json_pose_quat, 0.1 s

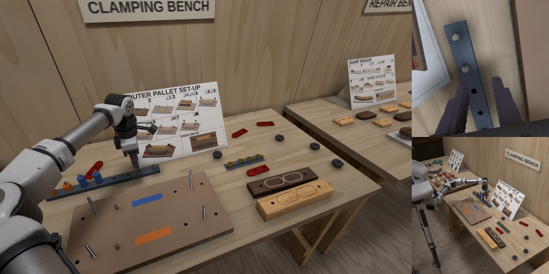R 837 46 92, 0 0 -100, -100 -4 0, 30. Base. Head -18 36. Camera 253 -28 580, 77 -26 -58, -32 -95 0
{"arm": {"position": [0.837, 0.046, 0.092], "rotation": [0.000, 0.721, -0.693, -0.001], "gripper": 0.030}, "base": [0.000, 0.000, 0.000], "head": [-0.322, 0.622]}

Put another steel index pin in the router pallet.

{"arm": {"position": [0.857, 0.042, 0.091], "rotation": [-0.004, 0.721, -0.693, 0.001]}}
